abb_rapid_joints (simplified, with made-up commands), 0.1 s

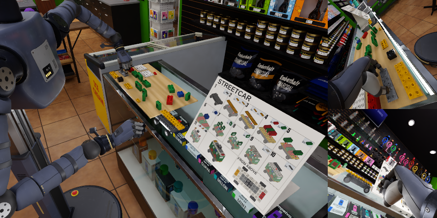R joints 0 37 -53 114 -91 -34 112, 450 -51 74, 78 37 -50, 45 22 87, 0, tips 21 44 80, 18 47 124, 6 43 74, -10 40 66, -22 39 60. L joints 41 98 -89 76 159 -55 -117, 286 597 28, 0 0 -100, -56 83 0, 34, tips 15 -12 125, 15 -78 125, 6 -43 75, -10 -40 66, -22 -39 60. Torso joints 865. Base. Camera 511 -748 674, 2 82 -58, 100 -3 0
T_ROB_R: MoveAbsJ [0.4,36.9,-53.3,114.1,-90.7,-34.1,111.8], v10, fine, tool0;
T_ROB_R: g_MoveTo 0.0;
T_ROB_R: Set_thumb [20.9,43.8,80.3];
T_ROB_R: Set_index [17.8,47.1,124.4];
T_ROB_R: Set_middle [5.7,43.2,74.5];
T_ROB_R: Set_ring [-10.1,40.0,65.9];
T_ROB_R: Set_little [-22.4,39.1,59.8];
T_ROB_L: MoveAbsJ [41.3,98.2,-88.9,75.8,159.4,-55.5,-117.4], v10, fine, tool0;
T_ROB_L: g_MoveTo 33.6;
T_ROB_L: Set_thumb [14.8,-11.8,124.6];
T_ROB_L: Set_index [15.4,-77.6,125.3];
T_ROB_L: Set_middle [6.1,-43.2,74.5];
T_ROB_L: Set_ring [-10.0,-40.1,66.2];
T_ROB_L: Set_little [-21.8,-39.0,59.7];
Set_torso [864.7];
Set_base [0.0,0.0,0.0];

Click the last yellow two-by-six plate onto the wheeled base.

T_ROB_R: MoveAbsJ [0.4,36.7,-53.3,114.2,-90.4,-33.9,111.2], v10, fine, tool0;
T_ROB_R: Set_thumb [21.1,44.7,79.9];
T_ROB_R: Set_index [17.5,47.4,124.4];
T_ROB_R: Set_middle [5.7,43.2,74.4];
T_ROB_R: Set_ring [-10.2,40.1,65.6];
T_ROB_R: Set_little [-22.3,39.1,59.8];
T_ROB_L: MoveAbsJ [41.4,97.6,-87.8,78.4,157.5,-52.9,-114.7], v150, fine, tool0;
T_ROB_L: g_MoveTo 31.8;
T_ROB_L: Set_thumb [14.9,-14.3,124.6];
T_ROB_L: Set_index [15.3,-79.1,125.5];
T_ROB_L: Set_middle [6.1,-43.3,74.6];
T_ROB_L: Set_ring [-10.2,-40.3,66.5];
T_ROB_L: Set_little [-21.4,-39.0,59.7];
Set_base [0.1,0.0,0.0];
